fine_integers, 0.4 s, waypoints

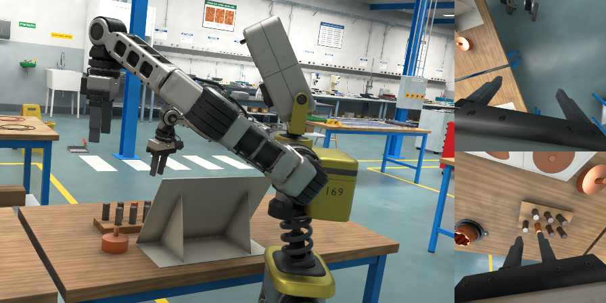R 420 -432 212, 12 -10 -99, 58 82 -1, 30. L 503 234 448, 0 0 -100, 0 100 0, 110. Base. Camera 302 1314 637, -7 -98 -18, -99 5 12
41997,-43239,21187,9024,28519,-917,3004,50258,23417,44782,-11,31396,9,11000,0,0,0

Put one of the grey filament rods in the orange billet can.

43152,-48499,14587,10935,27419,-1111,3004,50226,23507,44798,-11,31398,15,11000,-1,-1,6
